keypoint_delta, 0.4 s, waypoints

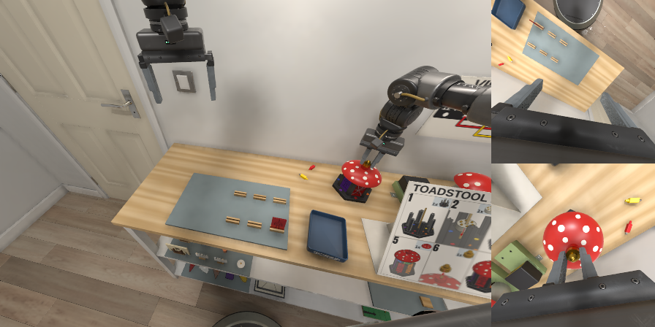R 455 472 490, 0 100 0, -82 0 57, 25. L -135 178 403, 0 100 0, -99 0 -13, 110. Base. Camera 629, 0 70 72, 100 0 0

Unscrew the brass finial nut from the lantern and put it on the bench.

R500498500483501520518501480 L500500500
